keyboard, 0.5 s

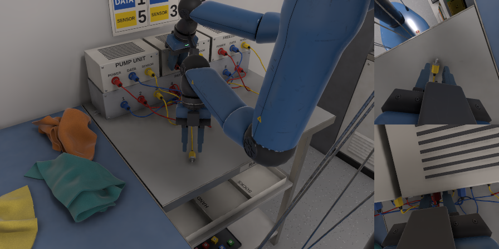R -30 480 1013, -20 94 29, 82 0 57, 29. L 26 583 691, -1 96 -29, -100 0 4, 32. Base. Camera 629, 1 59 81, 100 -2 0

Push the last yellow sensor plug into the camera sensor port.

L> f25 w5 k4 q2
